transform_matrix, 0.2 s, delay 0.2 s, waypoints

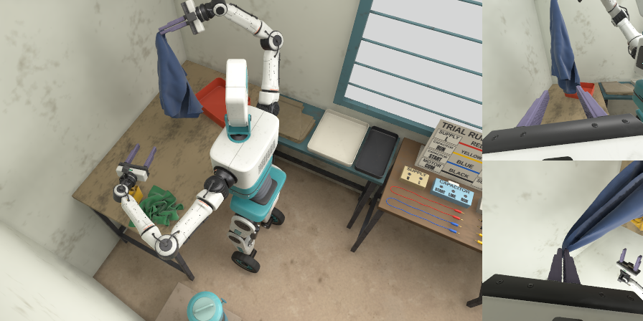R 510 -157 1584, 73 63 -27, -58 37 -72, 4. L 443 213 1226, 26 -95 -17, -96 -27 -1, 70. Base. Camera -423 773 2596, 28 -44 -85, -88 -48 -4
right matrix: 0.354 -0.584 0.731 0.510 -0.686 0.369 0.627 -0.157 -0.636 -0.723 -0.270 1.584; gripper: 0.004
left matrix: 0.040 -0.964 0.262 0.443 -0.169 -0.265 -0.949 0.213 0.985 -0.007 -0.174 1.226; gripper: 0.070
base: 0.000 0.000 0.000

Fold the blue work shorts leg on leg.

right matrix: 0.519 -0.451 0.726 0.505 -0.806 0.024 0.592 -0.162 -0.284 -0.892 -0.351 1.574; gripper: 0.000
left matrix: 0.034 -0.964 0.263 0.442 -0.175 -0.265 -0.948 0.213 0.984 -0.014 -0.178 1.225
